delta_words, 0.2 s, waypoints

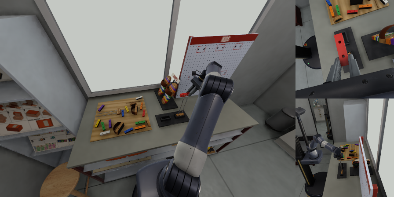R 312 482 572, -49 87 -10, -21 -1 98, 19. Base. Head -12 43. Camera 781, 0 68 73, 100 0 0

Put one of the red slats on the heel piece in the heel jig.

R right 9 down 22 tipaway 0 close 10 B500499500
